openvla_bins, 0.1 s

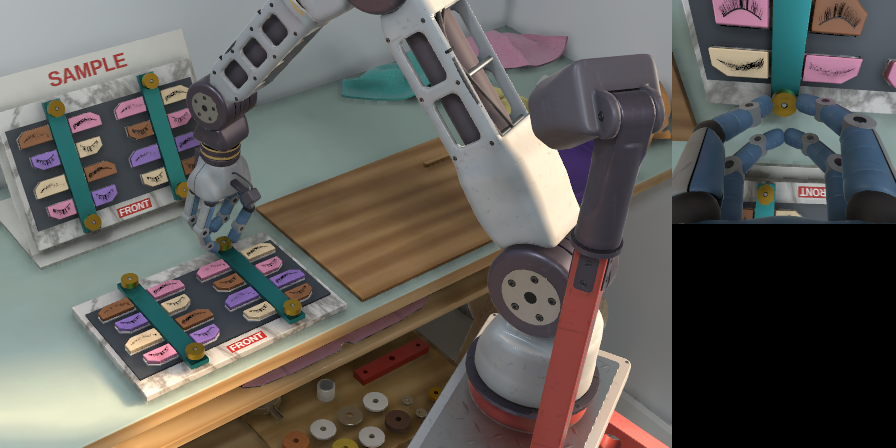R -185 15 1675, -10 77 63, -73 37 -57, 20, tips 18 -17 147, 18 19 147, -18 6 143, -18 -7 143. Base. Camera 1051, 5 -81 -59

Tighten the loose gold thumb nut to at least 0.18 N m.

130 128 129 126 161 152 10 128 128 128 128 128 128 128 128 128 128 128 128 128 128 128
